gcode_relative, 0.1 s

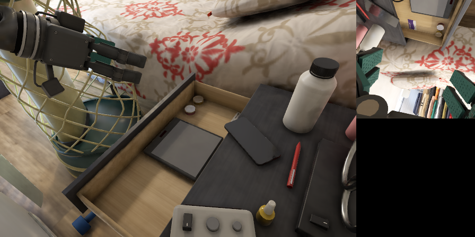R 304 -565 356, 73 37 -58, -51 86 -9, 109. Camera 349 -961 562, 9 71 -70, 98 -19 -6

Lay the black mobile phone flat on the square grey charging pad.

G91 G1 X9.9 Y-1.3 Z-6.6 A-2.9 B1.2 C2.7 S108.9
